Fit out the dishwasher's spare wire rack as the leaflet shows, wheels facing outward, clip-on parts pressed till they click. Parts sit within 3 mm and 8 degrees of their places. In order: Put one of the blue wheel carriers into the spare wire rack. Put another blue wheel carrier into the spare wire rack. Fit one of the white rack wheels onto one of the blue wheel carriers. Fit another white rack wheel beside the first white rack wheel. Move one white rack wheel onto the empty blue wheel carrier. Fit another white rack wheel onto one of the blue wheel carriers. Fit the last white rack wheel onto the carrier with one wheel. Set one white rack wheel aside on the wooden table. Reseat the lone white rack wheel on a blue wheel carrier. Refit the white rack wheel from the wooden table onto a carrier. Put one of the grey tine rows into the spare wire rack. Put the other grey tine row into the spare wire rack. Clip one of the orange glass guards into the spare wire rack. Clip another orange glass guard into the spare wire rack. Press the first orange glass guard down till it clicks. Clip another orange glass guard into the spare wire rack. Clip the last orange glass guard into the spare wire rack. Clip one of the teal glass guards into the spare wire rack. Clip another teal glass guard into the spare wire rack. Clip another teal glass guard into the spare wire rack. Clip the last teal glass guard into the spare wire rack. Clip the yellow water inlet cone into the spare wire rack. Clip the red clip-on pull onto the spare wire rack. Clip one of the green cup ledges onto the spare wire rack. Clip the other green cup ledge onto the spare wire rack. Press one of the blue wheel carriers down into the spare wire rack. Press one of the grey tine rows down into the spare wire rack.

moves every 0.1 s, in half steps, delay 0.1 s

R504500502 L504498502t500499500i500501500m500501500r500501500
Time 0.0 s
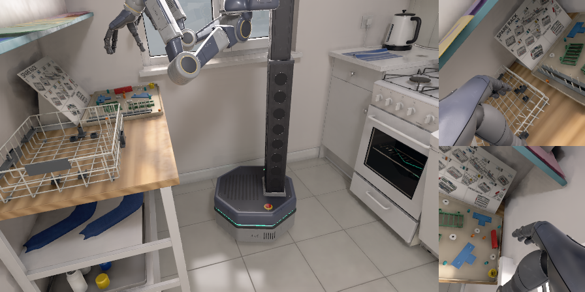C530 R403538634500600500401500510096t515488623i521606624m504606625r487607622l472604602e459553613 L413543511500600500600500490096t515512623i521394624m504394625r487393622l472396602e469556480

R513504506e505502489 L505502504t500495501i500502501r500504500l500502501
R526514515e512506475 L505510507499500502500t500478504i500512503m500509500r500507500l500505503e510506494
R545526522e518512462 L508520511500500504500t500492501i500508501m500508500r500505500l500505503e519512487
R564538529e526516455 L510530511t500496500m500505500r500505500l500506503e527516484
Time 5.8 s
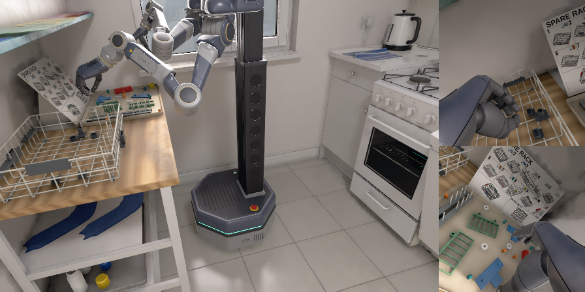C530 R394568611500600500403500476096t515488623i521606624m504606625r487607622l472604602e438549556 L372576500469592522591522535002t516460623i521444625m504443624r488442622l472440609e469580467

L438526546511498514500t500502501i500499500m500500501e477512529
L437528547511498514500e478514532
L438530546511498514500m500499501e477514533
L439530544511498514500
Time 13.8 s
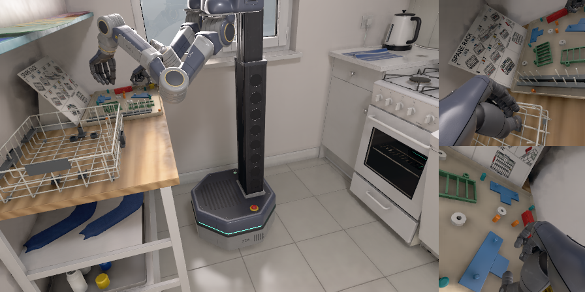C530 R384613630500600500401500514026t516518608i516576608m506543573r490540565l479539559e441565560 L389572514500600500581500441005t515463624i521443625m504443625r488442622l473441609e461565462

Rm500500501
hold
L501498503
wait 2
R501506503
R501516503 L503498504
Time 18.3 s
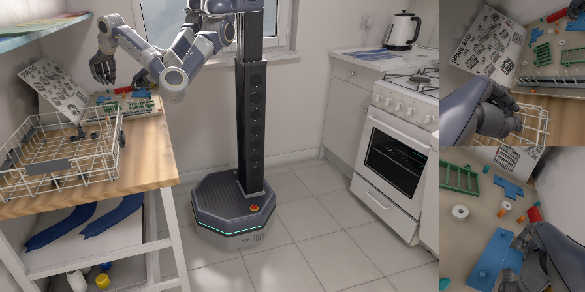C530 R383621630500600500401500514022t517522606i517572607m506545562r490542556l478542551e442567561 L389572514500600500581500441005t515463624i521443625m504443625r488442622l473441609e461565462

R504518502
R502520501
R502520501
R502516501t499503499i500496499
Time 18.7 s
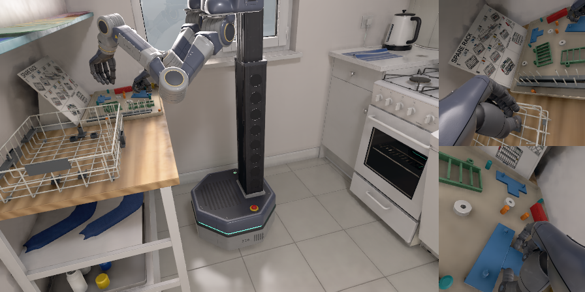C530 R383625630500600500401500514022t517522606i517572607m506545562r490542556l478542551e443569561 L389572514500600500581500441005t515463624i521443625m504443625r488442622l473441609e461565462

Rt500501500i500499500
R502502501t500499500i500501500
Rt500497500i500502500
Rt499496500i500504500
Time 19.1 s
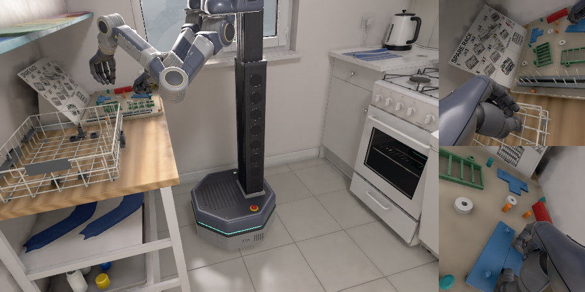C530 R383627630500600500401500514022t517521607i517572607m506545562r490542556l478542551e444570562 L389572514500600500581500441005t515463624i521443625m504443625r488442622l473441609e461565462

Rt499495501i499506500m500499505r500498503l500499503
Rm500499506r500498506
Rt500498500m500500506r500500505l501497504
Rm500500506r500500503l501499504
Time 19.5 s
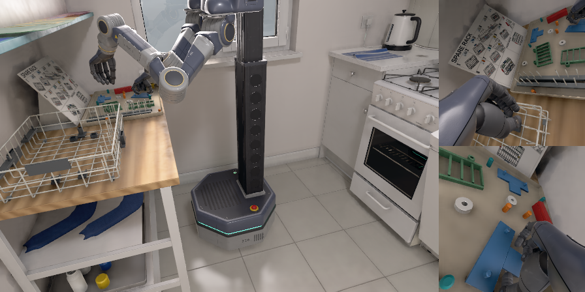C530 R383627630500600501401500514030t516516607i516578607m506544567r490540560l478540554e444570562 L389572514500600500581500441005t515463624i521443625m504443625r488442622l473441609e461565462

Rm500499505r500500502l500499504
Rm500499504r500500502
Rr500500502l500500502
Rm500500501r500500502
Rr500500502
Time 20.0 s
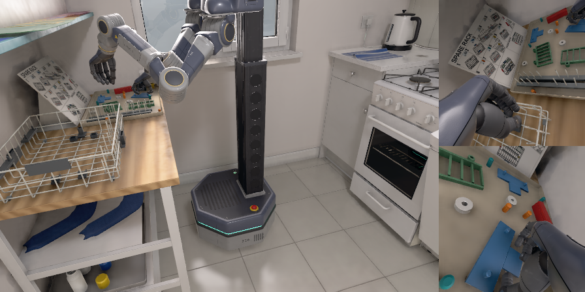C530 R383627630500600500401500514030t516516607i516578607m506544574r490541564l478539559e444570562 L389572514500600500581500441005t515463624i521443625m504443625r488442622l473441609e461565462

hold
hold
R502488501
R503476499t499498502i499501502
R501466494
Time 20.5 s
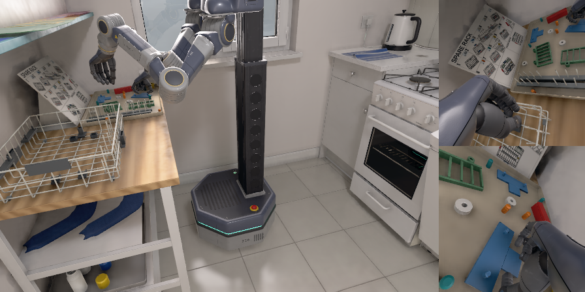C530 R383625630500600500401500514030t516516607i516578608m506544574r490541566l479539559e444570561 L389572514500600500581500441005t515463624i521443625m504443625r488442622l473441609e461565462

R500460487t499497504i499504505
R499460475t500497505i500503505e505466480
R497464465t500497504i500503505
R498474468t500498504i500502504
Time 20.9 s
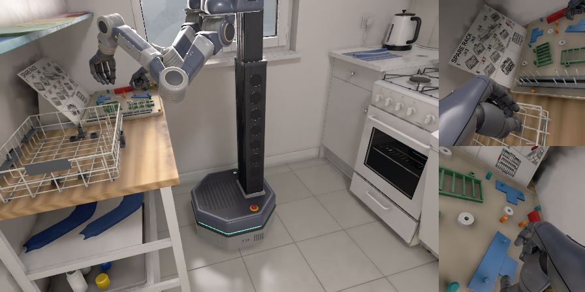C530 R383617626500600500401500514036t515512612i515583613m506544574r490541566l479539559e444565558 L389572514500600500581500441005t515463624i521443625m504443625r488442622l473441609e461565462

R498482477t500498502
R499490488t500499502
hold
hold
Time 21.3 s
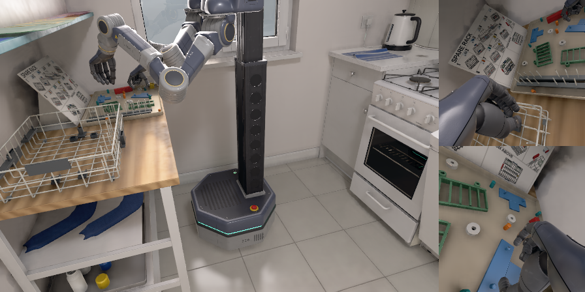C530 R382614621500600501401500514039t515510616i515584617m506544574r490541566l479539559e448561555 L389572514500600500581500441005t515463624i521443625m504443625r488442622l473441609e461565462

hold
Rt500498500i500502500m500500501
Rt501489504i501514501m499504513r500500504l500500502
Rt501472503i503529498m498527535r499509529l501500517
Rt500461493i505538491m498565537r495545548l497519540
Rt499468488i505529490m499578519r495576537l492561538
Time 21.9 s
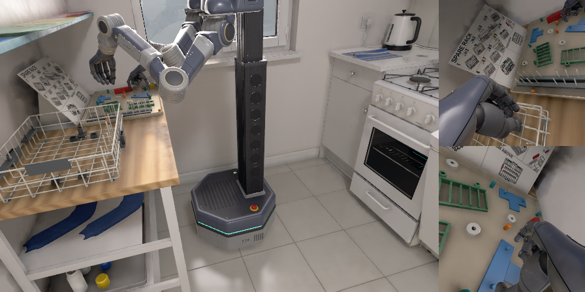C530 R382614621500600501401500514062t516497620i516600618m505549591r489540575l479538564e448561555 L389572514500600500581500441005t515463624i521443625m504443625r488442622l473441609e461565462

Ri504516492m500555500r499574510l490581509
Rm500524494l493562487
Rt500497497m500510496r503517493l499526483
Ri500501500m500506497r501510495l501508491
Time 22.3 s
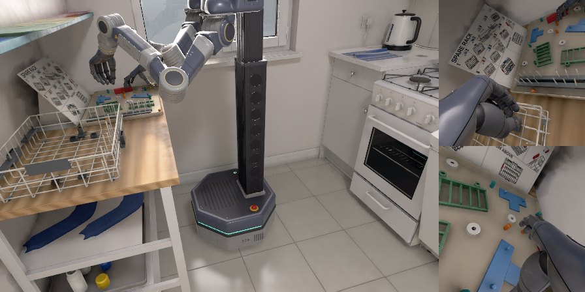C530 R382614621500600500401500514096t515465608i521629607m504625611r487621610l469616594e448561555 L389572514500600500581500441005t515463624i521443625m504443625r488442622l473441609e461565462

R502504501t500501500m500501500r500502500l502502498
R502510501t500504503i500498502m500498502
R500518500498500499500t500506506i500492507m500492507r500492506l501496505
R499524497498498499500t500511509i500488510m500489509r500495504
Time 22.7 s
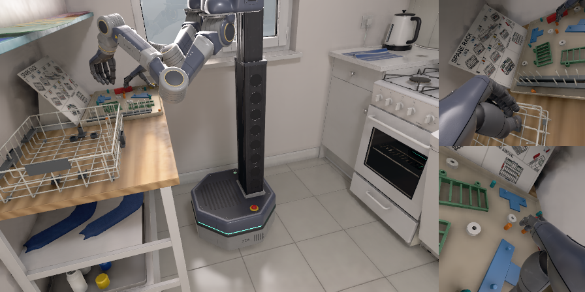C530 R382615621500600501401500514096t515465608i521629607m504629610r488627607l470622587e448561555 L389572514500600500581500441005t515463624i521443625m504443625r488442622l473441609e461565462

R501528498i500491507m500495504r500496504l501496504
R500530500t500502501i500499500m500499500r500496504l501495504
R501526503t500496497i500497502m500497502r500497502l501497503
R501520503t500498499r500496503l500497503e499504502
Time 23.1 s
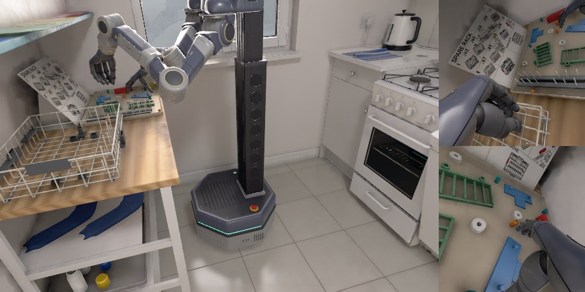C530 R382621620500600500401500513096t515475616i521619616m504621616r488621613l472617593e449564556 L389572514500600500581500441005t515463624i521443625m504443625r488442622l473441609e461565462

R500512500t500501501
hold
R502500501t500503501
Rt500503502i500499500m500499500
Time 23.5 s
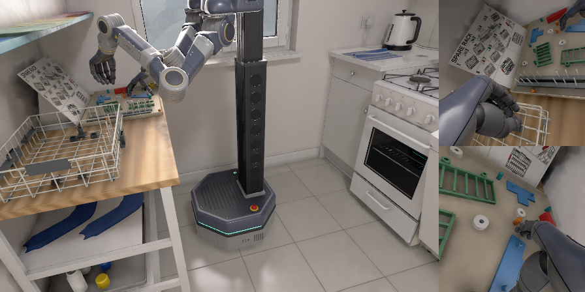C530 R382624620500600500401500513096t515474615i521616618m504617619r488617616l472614595e449565556 L389572514500600500581500441005t515463624i521443625m504443625r488442622l473441609e461565462

Rt500503501i500497501m500498500
R503504504499500502500t500502502m500497502r500497501l500498501
R503510504500500504500t500505503m500499501
R503510504t500512505i500495502m500497501r500494503l500496503
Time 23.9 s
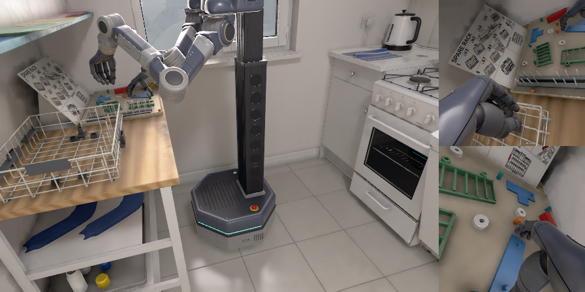C530 R382625620499600500401499513096t515478617i521614619m504615620r488616616l472612597e449565556 L389572514500600500581500441005t515463624i521443625m504443625r488442622l473441609e461565462

Rt500505503i500495504m500495503l500494504
Rt500502501i500494505m500496503r500496503l500494504
Rt500502501i500503498m500496503r500496502l500496503
Rt500506503i500504497m500494503r500496502
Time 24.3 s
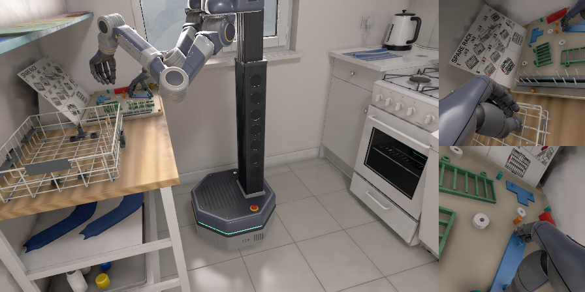C530 R382625620498600500401498513096t515481620i521610622m504613622r488610620l472606601e450566557 L389572514500600500581500441005t515463624i521443625m504443625r488442622l473441609e461565462

Rt500504501i500500499m500498500r500496502l500498502
Rt500517504i500487506m500495501r500495501l500497502
Rt500518504i500485507m500494501r500498501
Rt500514504i500490504m500495501
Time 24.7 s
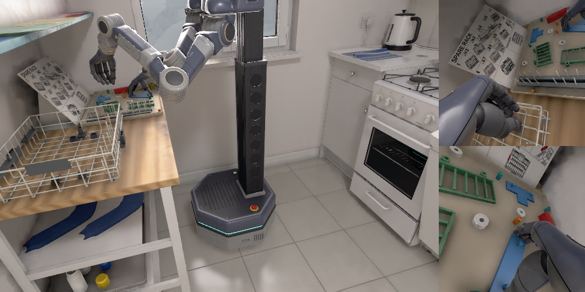C530 R382625621497600500401497513096t516483620i521609623m504612622r488608621l472603603e450567557 L389572514500600500581500441005t515463624i521443625m504443625r488442622l473441609e461565462

Rt499515504i499489504
Rt500516504r500496501
Rt500517504i499488504r500495501
hold
R501504503i500488504m500496501r500496501
R501496503r500497501
R501488503t499517503
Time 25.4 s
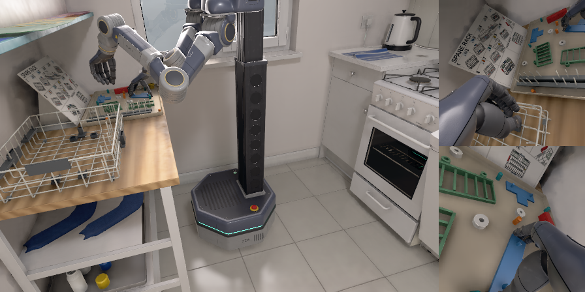C530 R382625621498600500401498513096t516484621i521609623m504610623r488608621l472603603e450566557 L389572514500600500581500441005t515463624i521443625m504443625r488442622l473441609e461565462

R501482503t499513503i500490504m500497501
R501478503t500518504i500486502m500489503r500498501l501495503
R501472503t500515504i500489501m500489503l501493503
R502476501t500509502i500498499m500490502r500499500
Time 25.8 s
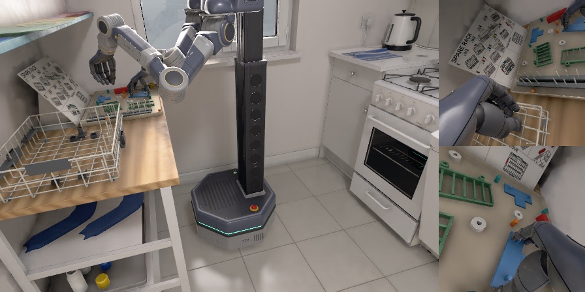C530 R382621621498600500401498513090t515496625i521596627m504608624r488605622l472601604e449565556 L389572514500600500581500441005t515463624i521443625m504443625r488442622l473441609e461565462

R504488502t500497499i500512497m500500501r500502499l499507496
R502496501t500481495i501520495m500508499r500504499
Rt500482496m500507499r500503499
Rl500502499
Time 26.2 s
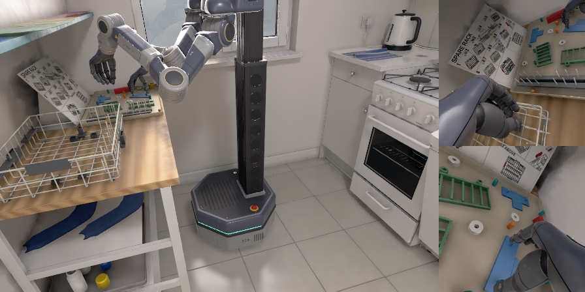C530 R382618621498600500401498513086t515499625i521596627m504603626r488606622l472603603e449564556 L389572514500600500581500441005t515463624i521443625m504443625r488442622l473441609e461565462

Rl501500500
hold
R501500503t500501500i500503499m500499500r500499501l500499501
R500504504500498500500l500499501
R497506507500496500500t500502501i499500500m501500500r500497500
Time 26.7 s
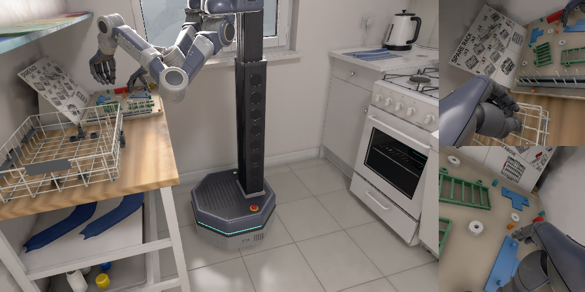C530 R382618621498600500401498513096t515487623i521603625m504607625r488607621l472604602e449563556 L389572514500600500581500441005t515463624i521443625m504443625r488442622l473441609e461565462

R495510511498494499500t500502501i499500500m500498500l500499501
R495514511498494499500i500499500
R497516507500496500500i501500500e490506506
R501516503m500499500
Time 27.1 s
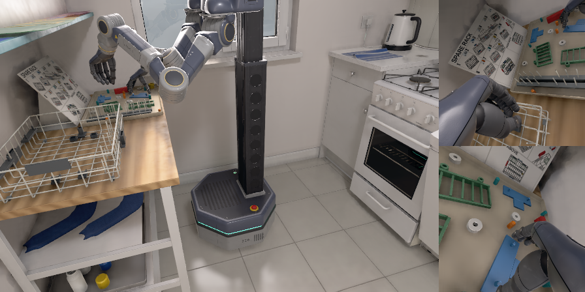C530 R381620622499600499400499509096t515489624i520603625m504605625r488604621l472603603e446566558 L389572514500600500581500441005t515463624i521443625m504443625r488442622l473441609e461565462

R502512501500500500500i500501500
R502508501
hold
hold
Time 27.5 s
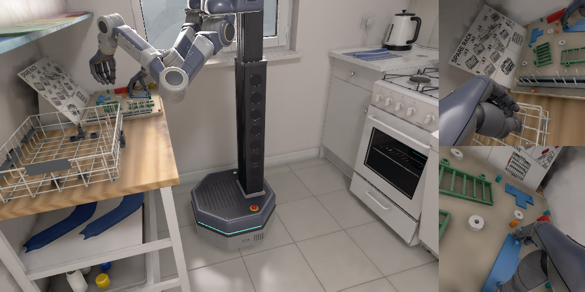C530 R380623622499600500400499509096t515490624i521604625m504604625r488604621l472603603e446567559 L389572514500600500581500441005t515463624i521443625m504443625r488442622l473441609e461565462

Rt500506501i500494501m500492501r500492500l500497501
R501504503t500511501i500489501m500487501r500488500l500493503
Ri500491501m500498501r500495500l500496502
Rt500513503i500497501m500497500
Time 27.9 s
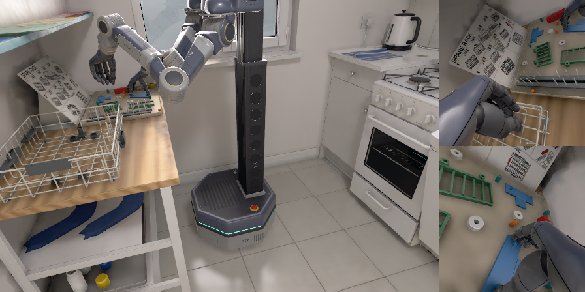C530 R380623623498600500400498509090t515493624i521597626m504601625r488595621l472598605e446567559 L389572514500600500581500441005t515463624i521443625m504443625r488442622l473441609e461565462

R504504502t500524504i500493503m500495501
Rt501530503i499489503m500491501
Rt501527502m500489501
Rm501485500
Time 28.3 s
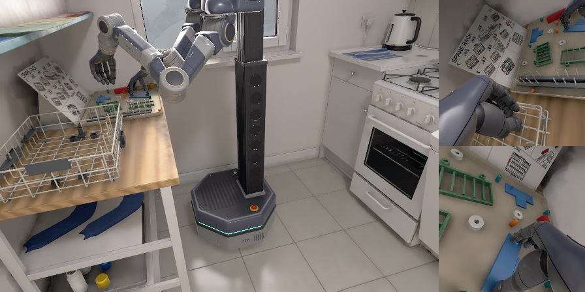C530 R381622623499600500400499509084t515500626i521593628m503605626r488597621l472598606e446567559 L389572514500600500581500441005t515463624i521443625m504443625r488442622l473441609e461565462

Ri500494501m501484500
hold
Rt501523500i500495500m501495500r500499500l501499501
Rt501521498i499495499m501499500r500498500l501498501
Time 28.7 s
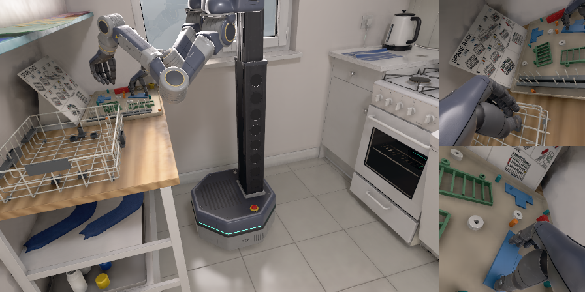C530 R381622623500600500400500509065t515509627i521588629m504590626r488597621l472598606e446566559 L389572514500600500581500441005t515463624i521443625m504443625r488442622l473441609e461565462

Ri500495499r500497500l500497502
R499508502t501515497i500496499m500498500r500497500
R499498502t501513497i500495499m500496500r500495500l500496502
R499486502t500508497i500496499m500496499
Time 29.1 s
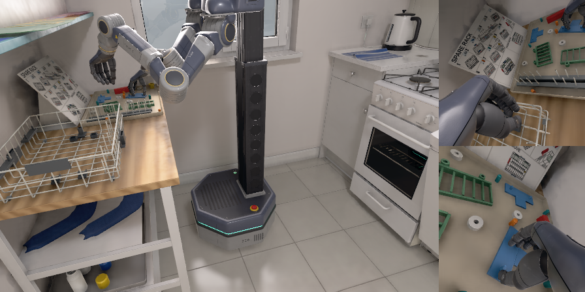C530 R381622623500600499400500509048t516524626i521583628m504590626r488594621l472594608e445566559 L389572514500600500581500441005t515463624i521443625m504443625r488442622l473441609e461565462

R501468503t500494500i500502499m500499500r500498500
R502462501500506500500t499482501i500506499m500499500r500497500l500498501
R497474501500518500500t499472501i500513499m500506500r500503500l500503499
R493488501500528500500t499486500i500503499m500498500r500496500l500497501e507464481
